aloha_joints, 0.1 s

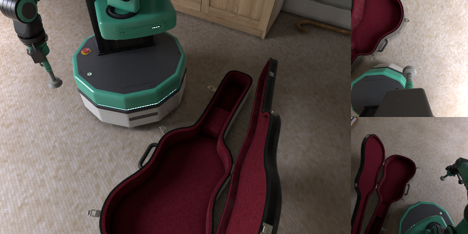R joints 43 11 15 99 0 55 -43, 361 -280 488, 0 0 -100, 0 -100 0, 40. Torso joints 191. Camera 1090 -82 1153, -58 17 -80, 28 96 0
[0.749, 0.191, 0.269, 1.722, 0.000, 0.960, -0.749, 1.00, 0.191]

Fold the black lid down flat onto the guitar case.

[0.640, 0.090, 0.310, 1.838, -0.006, 0.818, -0.671, 1.00, 0.191]
